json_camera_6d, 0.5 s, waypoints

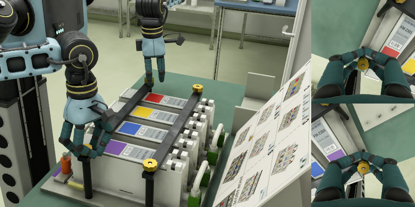R -140 100 798, 3 90 44, -71 33 -62, 0, tips 19 -10 127, 19 4 125, -19 20 131, -19 -20 131. L -1 -77 1121, 5 87 50, 7 49 -87, 0, tips 19 10 127, 19 -4 125, -19 -20 131, -19 20 131. Base. Camera 636, 3 -87 -49
{"right": {"position": [-0.140, 0.100, 0.798], "rotation": [0.705, 0.296, -0.645, -0.709, 0.330, -0.623], "gripper": 0.000, "thumb": [0.019, -0.010, 0.127], "index": [0.019, 0.004, 0.125], "middle": [-0.019, 0.020, 0.131], "ring": [-0.019, -0.020, 0.131]}, "left": {"position": [-0.001, -0.077, 1.121], "rotation": [0.996, -0.079, 0.032, 0.067, 0.492, -0.868], "gripper": 0.000, "thumb": [0.019, 0.010, 0.127], "index": [0.019, -0.004, 0.125], "middle": [-0.019, -0.020, 0.131], "ring": [-0.019, 0.020, 0.131]}, "base": [0.000, 0.000, 0.000]}

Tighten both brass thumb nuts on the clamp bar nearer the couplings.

{"right": {"position": [-0.141, 0.101, 0.795], "rotation": [0.562, 0.345, -0.752, -0.827, 0.256, -0.501], "gripper": 0.000, "thumb": [0.019, -0.009, 0.126], "index": [0.019, 0.003, 0.124], "middle": [-0.019, 0.002, 0.124], "ring": [-0.019, -0.001, 0.123]}, "left": {"position": [-0.001, -0.077, 1.119], "rotation": [0.991, 0.008, -0.131, -0.118, 0.481, -0.869], "gripper": 0.000, "thumb": [0.019, 0.008, 0.126], "index": [0.019, -0.003, 0.125], "middle": [-0.019, -0.002, 0.123], "ring": [-0.019, 0.001, 0.123]}, "base": [0.000, 0.000, 0.000]}
